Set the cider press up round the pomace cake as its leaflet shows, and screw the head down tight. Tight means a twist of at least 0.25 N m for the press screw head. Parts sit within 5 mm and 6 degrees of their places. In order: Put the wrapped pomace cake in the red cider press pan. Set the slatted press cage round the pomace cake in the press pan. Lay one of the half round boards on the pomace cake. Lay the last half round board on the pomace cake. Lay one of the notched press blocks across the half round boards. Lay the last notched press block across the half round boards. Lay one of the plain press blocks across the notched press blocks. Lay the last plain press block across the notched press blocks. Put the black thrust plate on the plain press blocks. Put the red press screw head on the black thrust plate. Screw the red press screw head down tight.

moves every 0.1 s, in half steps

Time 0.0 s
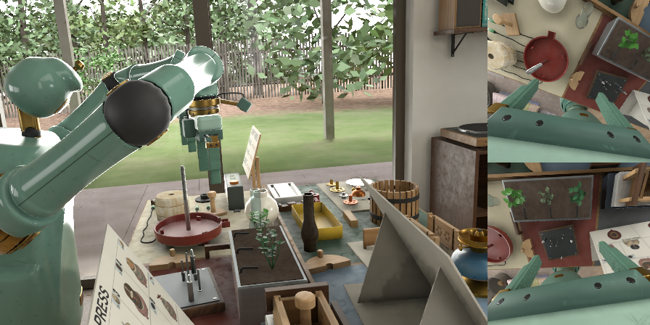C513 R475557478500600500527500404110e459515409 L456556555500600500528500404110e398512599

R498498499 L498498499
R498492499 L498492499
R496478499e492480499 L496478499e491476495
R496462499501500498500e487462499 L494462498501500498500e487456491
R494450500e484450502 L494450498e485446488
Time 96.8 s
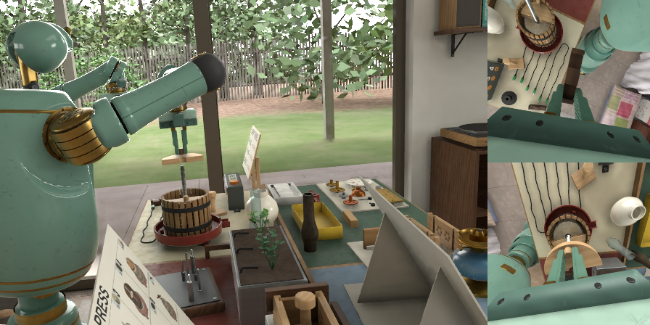C513 R445564583501600500598499521014e475505518 L391550624509594467403501475021e319525648

R492498503
hold
hold
R496502522499498502500
R492504542
R493512534
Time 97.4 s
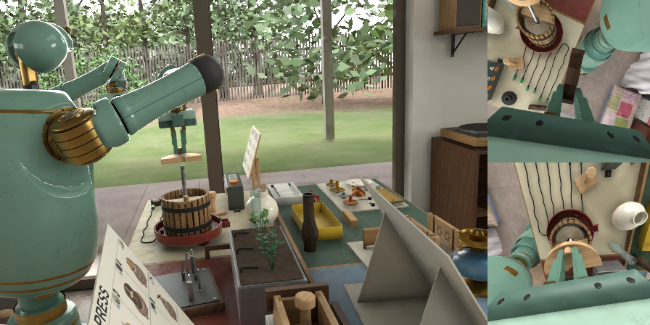C513 R444565587500600500598500522014e473506523 L391550623509594467403501475021e319525648

R496520516
R499534502
R499550497
R498566499
R498574499
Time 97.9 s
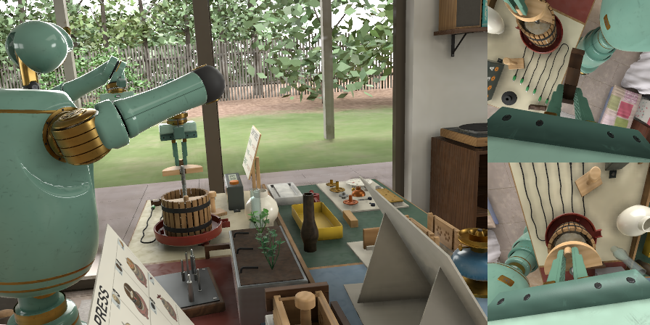C513 R443577590500600500598500522014e474513526 L391550623509594467403501475021e319525648

R499568497
R501556498
R500542500
R497532501
R497520501
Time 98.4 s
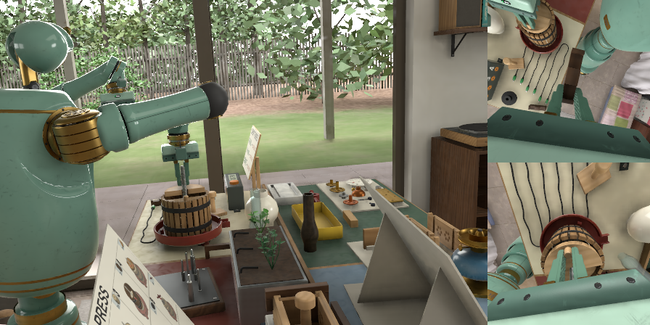C513 R443591590500600500598500522014e475523528 L391550624509594467403501475021e319525648

R499510504
R499512502
R500518500
R501518498
R501516496
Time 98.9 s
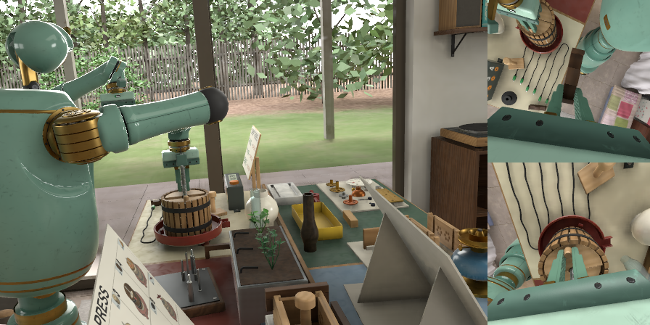C513 R443596591500600500598500522014e475526529 L391551624509594467403501475021e319525648

R501510496
hold
hold
hold
R501502498500500500514
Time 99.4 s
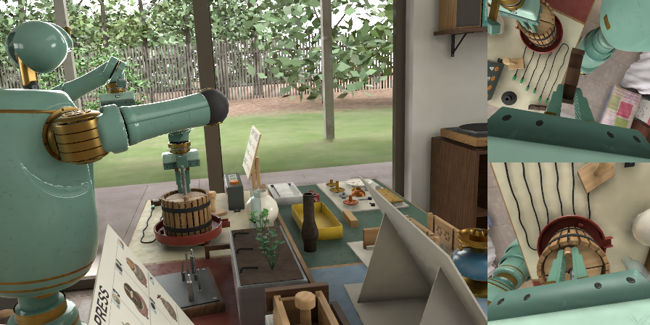C513 R443597591500600500598500522016e475526528 L391550624509594467403501475021e319525648

R501502498500500500508
hold
hold
R498486499
R500466500
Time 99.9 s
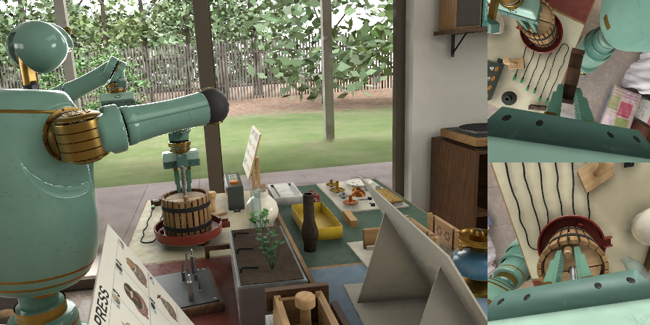C513 R443596590500600500598500522022e475526528 L391550624509594467403501475021e319525648

R500440500
R499416502
R497404501 L507498492
R496398500 L523498479
R508404486500502500500 L545500462
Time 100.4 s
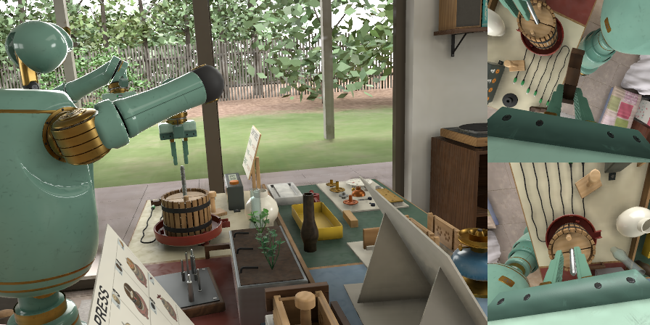C513 R443571591500600501598500522022e473512526 L395550621509594467403500475021e322525648

R528424461500508500500 L561498446500502500500
R545448438499514502500 L571496439
R555470423499518502500 L574498436
R560486416498520499500 L574498436
R563492415498520499500 L573496438501502498500
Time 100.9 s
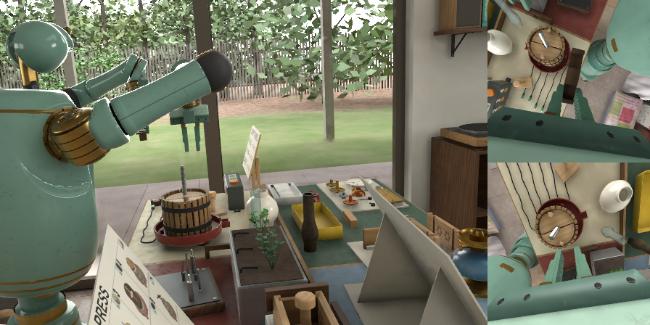C513 R457561572500600501600500507022e479504506 L415550604508594467403500476021e343523645

R564492413498520499500 L573498438
R564494411498520499500 L574498436
R562494410498520499500 L574504436499500497500
R562494412497520501500 L571514439499502497500
R560494418497520501500 L555534453
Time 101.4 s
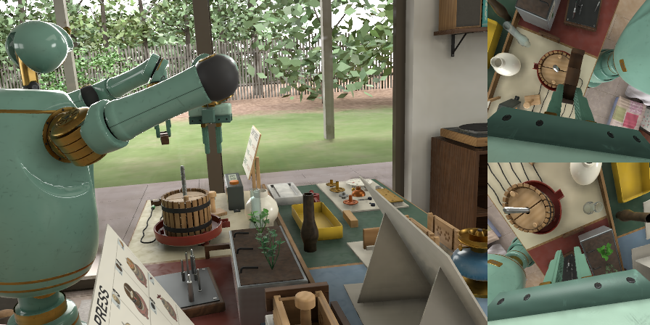C513 R474559549500600501599500488022e483507480 L434553587507594467402500478021e365522634

R559494420498520499500 L535560471
R551494430498518499500 L517568485
R541496445498514499500 L504558495
R526498465498508499500 L498536499
R510500485 L497514501
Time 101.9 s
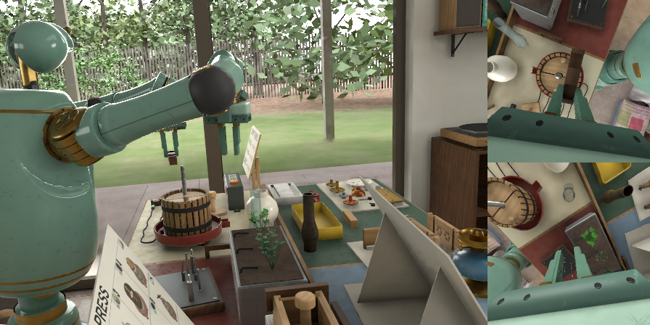C513 R484557535500600501597500476022e481512463 L438566584508594467403500478021e370532632

L497502501500502500500
hold
hold
R501500498 L501518503e502520501
Re498496499 L503540503
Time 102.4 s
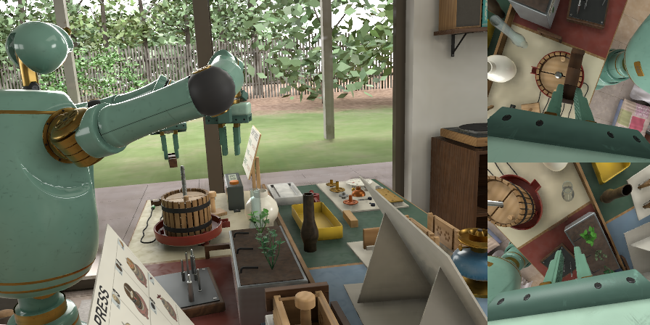C513 R485558534500600500597500476022e481513463 L438570585508594467402500479021e370534632

L501554503
L499556502
L500560500
L503562499
L502558501
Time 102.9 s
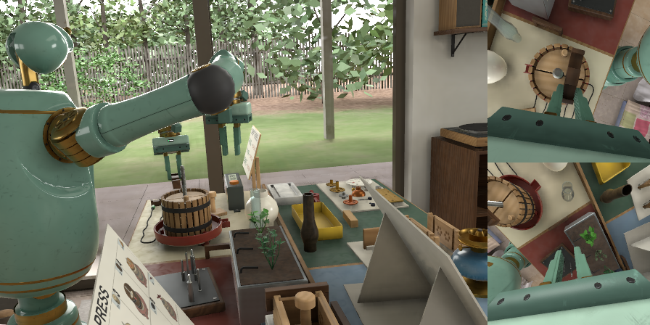C513 R485558534500600500597500476022e481512463 L438586585507594466402500479021e369545632

L501550503
L499536502
L498524499
L496514499
L494510498
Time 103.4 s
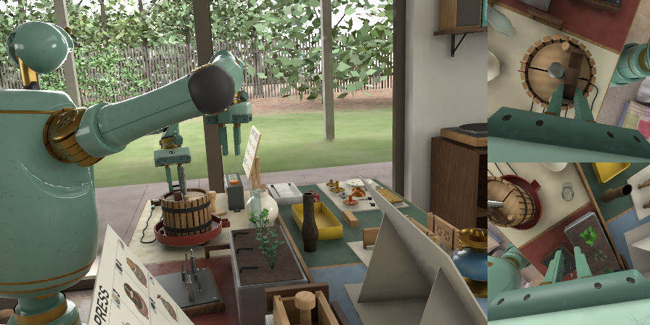C513 R485558534500600500597500476022e481512463 L438594585508594467402500479021e368552631

L494510498
L496508499
L498504499
hold
hold
L500502500500500500515
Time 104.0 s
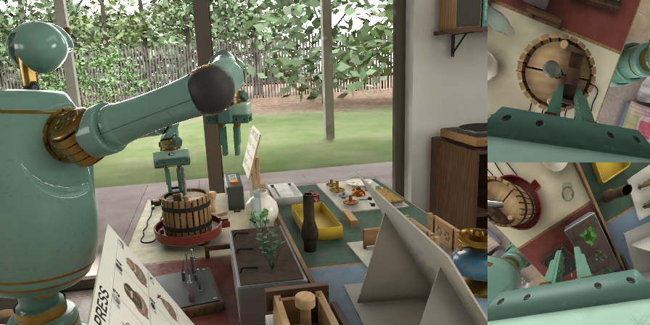C513 R485558534500600500597500476022e481512463 L438595585508594467402500479022e367553631

L500502500500500500507
hold
L498500499
L498486499
L498466499
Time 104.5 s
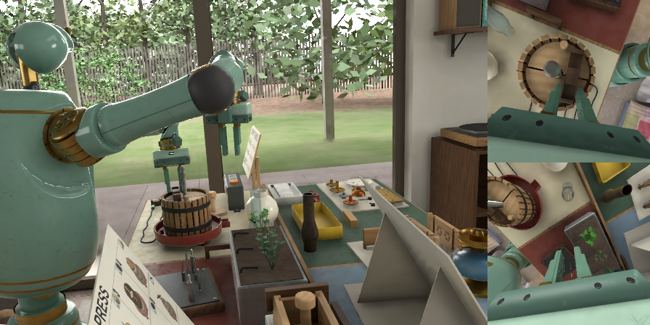C513 R485558534500600500597500476022e481512463 L438595585508594467402500479028e367552631

L501440498
L501418498
L499406497
L498402499
L496404511502498501500
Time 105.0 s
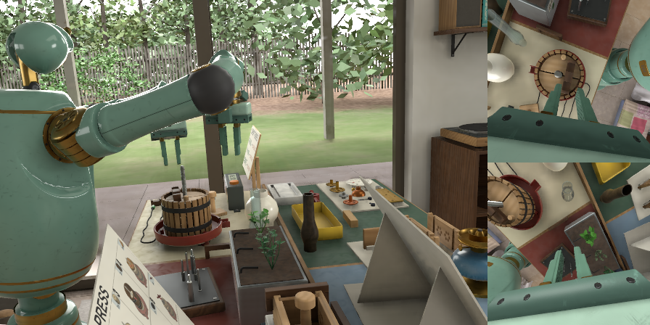C513 R485558534500600500597500476022e481512463 L438570585508594467402501478028e369537633

L490412531504498501500
L484436554506500502500
L475470581509498504500
L470492595511498504540
L464500598511498504540
